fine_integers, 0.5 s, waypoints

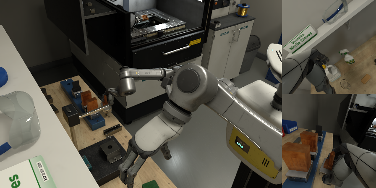R 385 -746 74, 41 -10 -91, -24 -97 0, 49, tips 13 19 134, 25 84 135, 6 85 135, -11 85 131. L 619 -23 485, 0 0 -100, -100 0 0, 104, tips 9 10 133, 25 -112 135, 7 -113 135, -11 -113 131. Camera 855 295 987, -46 -66 -59, -83 56 1
38548,-74560,7442,29932,-3619,6627,4874,1350,1946,13374,2472,8420,13516,636,8460,13520,-1110,8495,13141,61857,-2259,48496,22213,-22212,-35,10370,877,990,13309,2491,-11248,13484,652,-11252,13532,-1136,-11322,13129

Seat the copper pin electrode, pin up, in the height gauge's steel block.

38636,-74604,8940,29933,-3625,6628,3224,1666,5699,12278,2301,6186,13102,651,7037,13212,-1110,7876,13027,61877,-2258,48485,22213,-22210,-13,10370,877,990,13309,2491,-11248,13484,652,-11252,13532,-1136,-11322,13129
